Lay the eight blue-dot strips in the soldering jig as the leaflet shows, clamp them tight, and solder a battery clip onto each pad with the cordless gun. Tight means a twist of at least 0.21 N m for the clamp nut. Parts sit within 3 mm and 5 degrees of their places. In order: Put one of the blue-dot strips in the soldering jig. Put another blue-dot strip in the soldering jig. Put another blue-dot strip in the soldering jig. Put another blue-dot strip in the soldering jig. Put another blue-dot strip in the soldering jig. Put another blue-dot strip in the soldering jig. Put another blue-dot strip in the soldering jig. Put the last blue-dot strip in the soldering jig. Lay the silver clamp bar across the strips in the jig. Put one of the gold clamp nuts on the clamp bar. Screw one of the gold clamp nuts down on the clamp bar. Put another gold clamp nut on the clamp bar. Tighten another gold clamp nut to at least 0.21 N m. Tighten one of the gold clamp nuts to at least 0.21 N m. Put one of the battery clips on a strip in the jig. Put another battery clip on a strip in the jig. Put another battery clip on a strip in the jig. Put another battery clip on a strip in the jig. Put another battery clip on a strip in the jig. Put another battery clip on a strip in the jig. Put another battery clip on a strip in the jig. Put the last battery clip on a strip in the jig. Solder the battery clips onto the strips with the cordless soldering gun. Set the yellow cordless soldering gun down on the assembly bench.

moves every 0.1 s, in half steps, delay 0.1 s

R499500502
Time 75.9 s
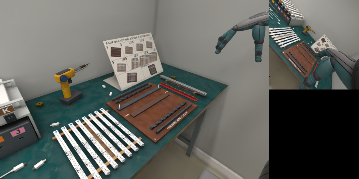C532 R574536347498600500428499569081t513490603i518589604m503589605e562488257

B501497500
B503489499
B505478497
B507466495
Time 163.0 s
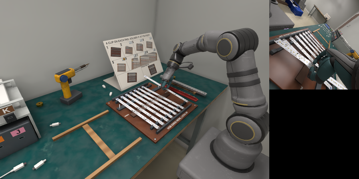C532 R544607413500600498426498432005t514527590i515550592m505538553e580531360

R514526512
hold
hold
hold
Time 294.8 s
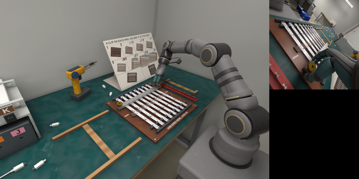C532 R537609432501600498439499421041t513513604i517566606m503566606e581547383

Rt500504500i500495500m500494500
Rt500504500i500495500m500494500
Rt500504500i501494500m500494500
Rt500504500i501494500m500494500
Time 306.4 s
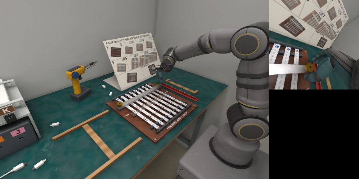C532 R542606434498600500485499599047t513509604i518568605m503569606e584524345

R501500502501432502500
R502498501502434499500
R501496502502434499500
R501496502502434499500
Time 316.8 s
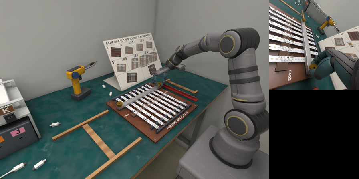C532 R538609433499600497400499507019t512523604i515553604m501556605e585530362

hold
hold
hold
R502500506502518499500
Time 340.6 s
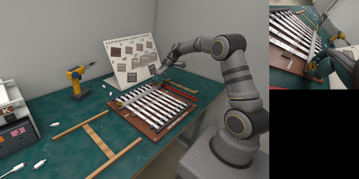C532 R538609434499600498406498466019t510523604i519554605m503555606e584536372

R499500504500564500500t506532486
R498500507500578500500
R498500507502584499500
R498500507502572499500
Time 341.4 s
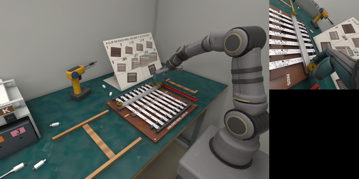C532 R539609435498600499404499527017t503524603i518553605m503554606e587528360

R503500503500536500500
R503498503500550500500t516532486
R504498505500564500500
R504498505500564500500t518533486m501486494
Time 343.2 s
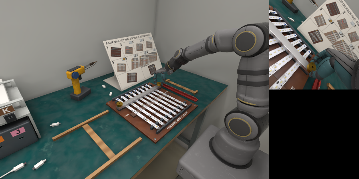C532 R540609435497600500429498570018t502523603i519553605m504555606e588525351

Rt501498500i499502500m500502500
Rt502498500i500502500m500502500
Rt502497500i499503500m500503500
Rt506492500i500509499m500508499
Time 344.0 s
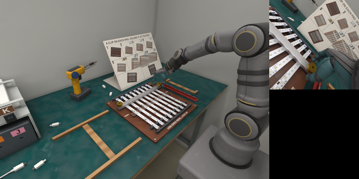C532 R540609435497600500429499571046t510510604i518569606m504568606e587525351

Rt502501500m499500500
R501492502t501501500
R502482501
R502470501
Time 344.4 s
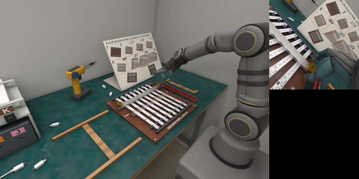C532 R540608435497600499429499571047t512510604i518569605m503569606e588525351

R502460499
R500464500499476498500
R500476500499438498500
R499488502499402498500
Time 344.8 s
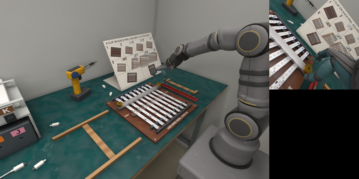C532 R540603435498600499423499564047t512510604i518569605m503569606e589525350

R499496502501380502500
R499498502501370502500
R501498502499368504500
R504500507499388502500
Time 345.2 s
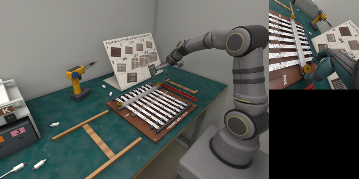C532 R538602435500600499400500504047t512510604i518569605m503569606e586529362

R508500514499420502500
R516500526498446501500
R522500539500460500500
R530500552500460500500
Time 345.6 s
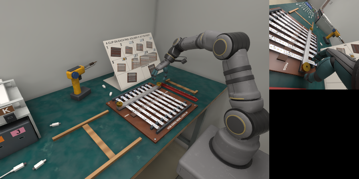C532 R539602437500600498406499466047t512510604i518569605m503569606e584536373

R535502561500458500500
R534504559500458500500
R533508555500462500500
R525514541500470500500
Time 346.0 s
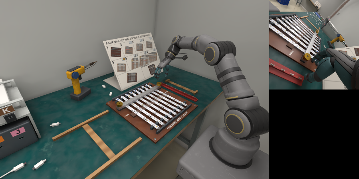C532 R543603445500600498416499446047t512510604i518569605m503569606e584548385

R516520526500480500500
R508520514
hold
hold
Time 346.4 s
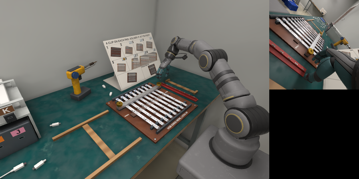C532 R545605449500600498421499439047t512510604i518569605m503569606e584555390

hold
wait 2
Rt500497500i499503500m500495498
Rt500491501i498510501m501481489
Rt500484500i496516500m501471473
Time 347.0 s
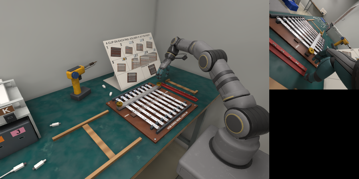C532 R545606449500600498421499439048t512507605i517573606m503563603e584555390

Rt500483498i496515498m502475466
Rt500488498i497510498m501486472
hold
Rm500498494
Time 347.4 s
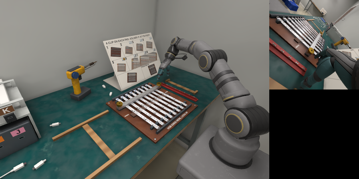C532 R545606449500600498421499439060t512490603i513588604m505537568e584555390

Rm500499495
Rm500500495
R500502500t501508501i500491500
R500506500t501511497i500485492
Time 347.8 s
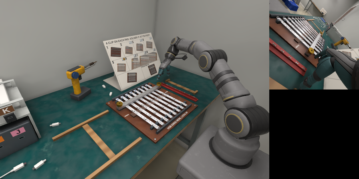C532 R545606449500600498421499439058t512491604i513587604m505537563e584555390

R500512500t500512494i499485489
R500518500t500512488i500489488
R500522500t500511489i501490493
R501526502t500512492i501489497
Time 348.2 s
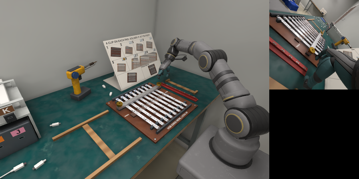C532 R545608449500600498421499439033t513507594i513568592m505537562e584555390

R501526502t501511496i501490499
R501526502t501509498i501489500
R500524500t501510499i501489500
R500520500t501508500i501495500
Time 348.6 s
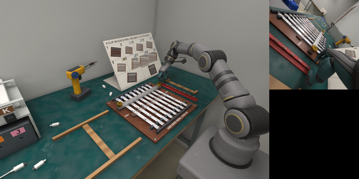C532 R545612449500600498421499439014t514519590i514555592m505537562e584556390

Ri501496500
R500506500t500506500i500498500
Rt500498499i501494498
Rt500497500i500499500
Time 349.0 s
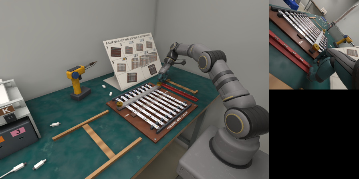C532 R545614449500600498421499439005t514526591i515551592m505537562e584556390

R500500500t500501500
hold
Rt500504500
R502500499t501505497i501494497
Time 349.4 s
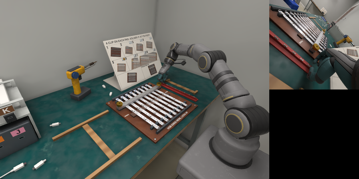C532 R545614449500600498421499439005t515526591i515551592m505537562e584556390

R503504497t500501500i499500500
R507508494t500501500i500501500
R508514493
R508516493
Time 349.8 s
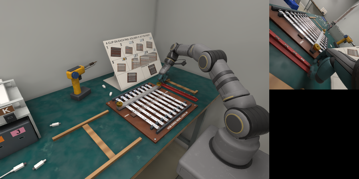C532 R546615448500600498421499439003t515528590i515551591m505537562e584555390

R505514496
R503512497
R500506500
hold
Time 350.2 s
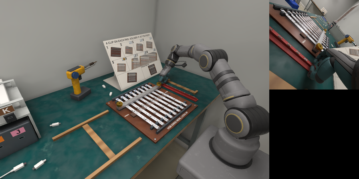C532 R547617448500600498421499439003t515528590i515551591m505537562e584555389

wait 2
Rt500504500i500495500
hold
Rt500504500
Rt500503500i501495500
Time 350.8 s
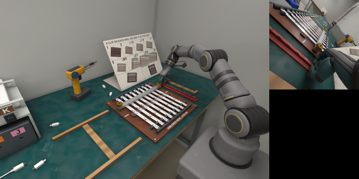C532 R547617448500600498421499439000t515531590i515547592m505537562e584555390

Rt500503500i501495500
Rt500499499i500499499
Rt500501498i500498497m500500499
Rt500502498i500497497m500500497
Rt501503499i501496498
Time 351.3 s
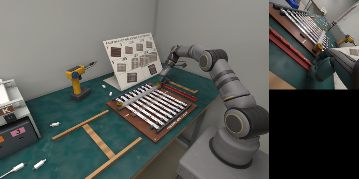C532 R547617448500600498421499439000t515532590i516546592m505537561e584555390

Rm500500497
R502496499m500500497
R502490499
R502478499m500500497
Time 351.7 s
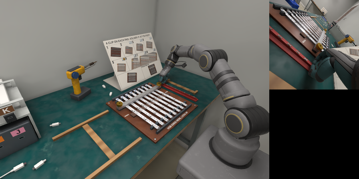C532 R547617448500600498421499439000t515533590i516546592m505537558e584555389

R500460500i500495498
R493452492t500503499m500500498
R482450474
R466458450
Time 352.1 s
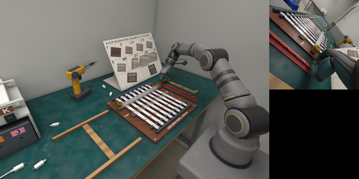C532 R546612447500600498420499439000t515533590i516544591m505537555e584552388

R448472424
R434486403e479428429
R421496388
R417498381
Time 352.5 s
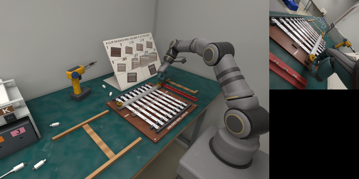C532 R539607436500600498421499439000t515533590i516544592m505537555e582541378

R415498377
R415498377
R415500377
R414500378
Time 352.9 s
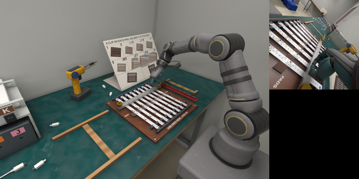C532 R526607417500600498420499439000t515533590i516544592m505537555e580533367

R414500378
R414498379
R417500381
R420500386
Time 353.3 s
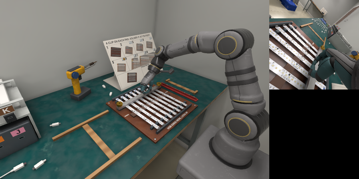C532 R512607399500600498420499439000t515533590i516544592m505537555e579529358

R425500395
R436506411
R453520433
R468532455
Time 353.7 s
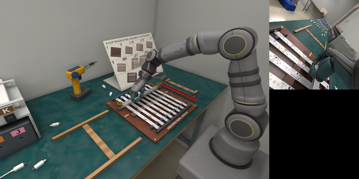C532 R501608383501600498421499439000t515533590i516544592m505537555e578528354

R484536475
R492532488
hold
hold
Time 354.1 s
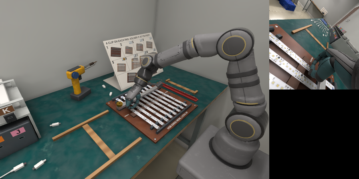C532 R498613378500600498421499439000t515533590i516544592m505537555e576529354

hold
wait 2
R501502502
R501504502
R501508502
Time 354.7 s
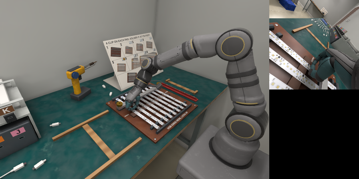C532 R498614378500600498421499439000t515533590i516544592m505537555e576529355

R500508500
R500508500
R498506501
hold
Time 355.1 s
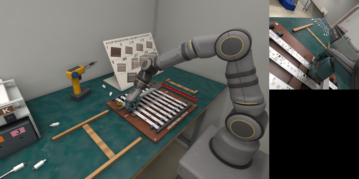C532 R498615378500600498421499439000t515533590i516544592m505537555e576530355

hold
hold
Rt500502499i500499499
Rt500500501i500499500
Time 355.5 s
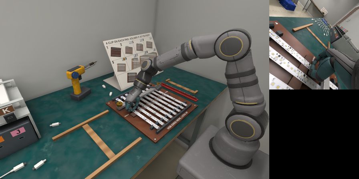C532 R497616378500600498421499439000t515533590i516544592m505537555e575530355

Rt500499500i500501500
Rt500498500i500502500
Rt500497500i500503500
Rt500496500i499504500
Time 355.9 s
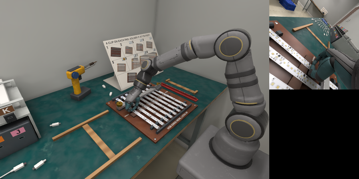C532 R497616378500600498421499439000t515532591i516545591m505537555e575530355

Ri499505500m500499502
Rm500500505
Rm500500505
Rm500500504
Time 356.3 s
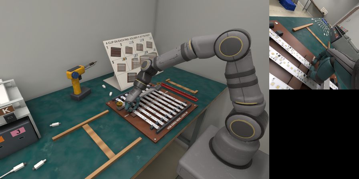C532 R497616378500600498421499439002t515528591i515550592m505536558e575530355

R501494502m500499503
R501484502m500500502
R504470505m500500502
R507454510
